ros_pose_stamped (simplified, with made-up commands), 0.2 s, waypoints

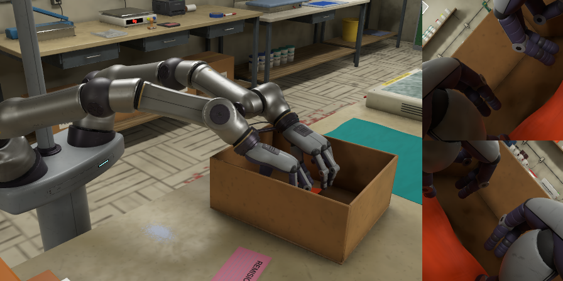R 805 -28 51, 21 -5 -98, 95 27 19, 34, tips 17 26 136, 25 76 138, 5 77 138, -11 31 88. L 841 94 51, 35 1 -94, -87 38 -32, 34, tips 17 -26 136, 25 -76 138, 6 -77 137, -11 -31 88. Camera 1109 -880 608, -46 78 -42, 86 50 0
right_pose: {position: {x: 0.8046, y: -0.0278, z: 0.0514}, orientation: {x: 0.604, y: 0.790, z: 0.045, w: 0.098}}
right_gripper: {position: 0.0342}
right_thumb: {thumb_x: 0.0166, thumb_y: 0.0259, thumb_z: 0.1363}
right_index: {index_x: 0.0247, index_y: 0.0765, index_z: 0.1378}
right_middle: {middle_x: 0.0055, middle_y: 0.0766, middle_z: 0.1377}
right_ring: {ring_x: -0.0109, ring_y: 0.0307, ring_z: 0.0878}
left_pose: {position: {x: 0.8413, y: 0.0944, z: 0.0507}, orientation: {x: -0.549, y: 0.817, z: -0.095, w: 0.152}}
left_gripper: {position: 0.0342}
left_thumb: {thumb_x: 0.0166, thumb_y: -0.0259, thumb_z: 0.1364}
left_index: {index_x: 0.0247, index_y: -0.0763, index_z: 0.1380}
left_middle: {middle_x: 0.0055, middle_y: -0.0770, middle_z: 0.1374}
left_ring: {ring_x: -0.0109, ring_y: -0.0307, ring_z: 0.0879}

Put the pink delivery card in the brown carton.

right_pose: {position: {x: 0.8010, y: -0.0270, z: 0.0689}, orientation: {x: 0.605, y: 0.789, z: 0.058, w: 0.089}}
right_gripper: {position: 0.0481}
right_thumb: {thumb_x: 0.0166, thumb_y: 0.0169, thumb_z: 0.1363}
right_index: {index_x: 0.0258, index_y: 0.0860, index_z: 0.1378}
right_middle: {middle_x: 0.0055, middle_y: 0.0856, middle_z: 0.1377}
right_ring: {ring_x: -0.0108, ring_y: 0.0307, ring_z: 0.0879}
left_pose: {position: {x: 0.8368, y: 0.0957, z: 0.0662}, orientation: {x: -0.550, y: 0.816, z: -0.099, w: 0.145}}
left_gripper: {position: 0.0345}
left_thumb: {thumb_x: 0.0164, thumb_y: -0.0254, thumb_z: 0.1367}
left_index: {index_x: 0.0247, index_y: -0.0758, index_z: 0.1380}
left_middle: {middle_x: 0.0055, middle_y: -0.0777, middle_z: 0.1375}
left_ring: {ring_x: -0.0108, ring_y: -0.0308, ring_z: 0.0881}
